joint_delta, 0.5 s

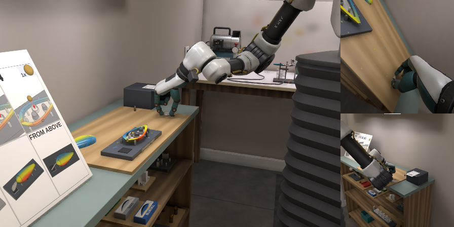R joints -17 37 113 -3 -83 57, 333 -474 29, -18 -16 -97, 69 -72 0, 8, tips 15 30 125, 16 63 126, 7 44 74, -10 40 66, -22 39 59. Torso joints 422. Base. Camera 1061 359 352, -64 -71 -28, -75 66 3

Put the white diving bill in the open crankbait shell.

R500494492494508498501t500501500i500500500m500500500r500500500l500500500 B500500500
